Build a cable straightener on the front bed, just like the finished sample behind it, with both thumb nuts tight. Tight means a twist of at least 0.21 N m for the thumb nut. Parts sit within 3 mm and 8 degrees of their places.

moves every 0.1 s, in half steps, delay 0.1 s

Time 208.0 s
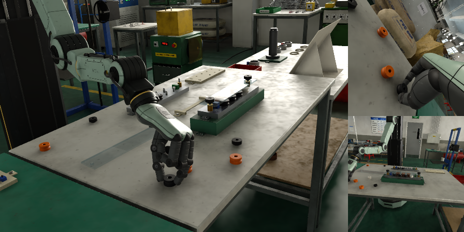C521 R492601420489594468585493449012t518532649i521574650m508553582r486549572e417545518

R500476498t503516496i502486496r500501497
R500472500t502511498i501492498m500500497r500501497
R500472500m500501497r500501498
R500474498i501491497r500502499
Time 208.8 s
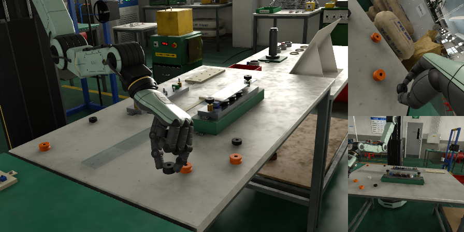C521 R492592420489594468585493449013t519532649i521575650m508554575r486552568e417545518

hold
R499488512
R499474526
R501464542500502500500
R500464556t502513497i502488497
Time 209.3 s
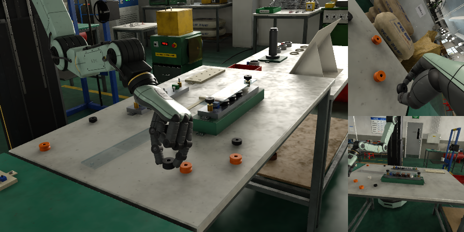C521 R492589423489594468586493449013t519532649i521575650m508554575r486552568e416546520

R500478572500502502500t502515496i502486496
R499494583t502517495i503484495
R496500589502502502500t502519495i503482495
R497502593t502521494i503480493
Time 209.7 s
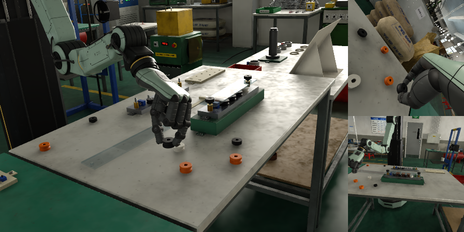C521 R492584438488594468585493448012t519533649i521575650m508554575r486552568e413552529

R496502591502502502500t503521494i503479493
R494502591502504502500
R494500591
R494500591
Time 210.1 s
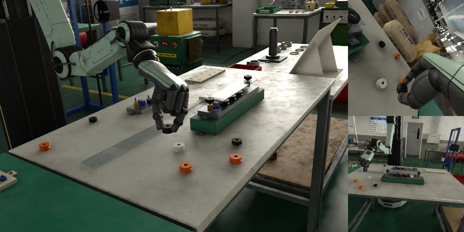C521 R491584459488594469584493446012t518533648i521575650m508554575r486552568e408558542

R496500591502502502500
R497500593502504502500
R497502593
R499504593502502502500
